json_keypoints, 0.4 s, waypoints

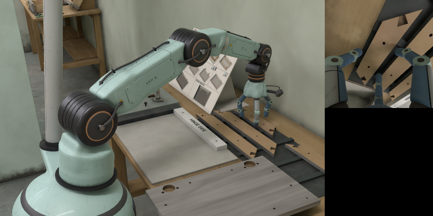R 636 190 25, 0 0 -100, -100 1 0, 86, tips 0 -51 147, 44 25 147, -44 25 147. Base. Camera -208 -932 699, 35 84 -41, 91 -41 -5
{"arm": {"points": [636.6, 190.3, 144.8, 689.1, 189.9, 24.8, 583.6, 190.6, 24.9], "thumb": [0.0, -51.4, 146.8], "index": [43.8, 25.1, 146.8], "middle": [-43.8, 25.0, 146.8]}, "base": [0.0, 0.0, 0.000]}

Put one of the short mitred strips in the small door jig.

{"arm": {"points": [636.9, 190.9, 129.0, 689.5, 190.5, 8.8, 583.8, 191.2, 9.1], "thumb": [0.0, -51.2, 146.8], "index": [44.2, 25.1, 146.8], "middle": [-44.2, 25.1, 146.8]}, "base": [-0.1, 0.1, 0.000]}
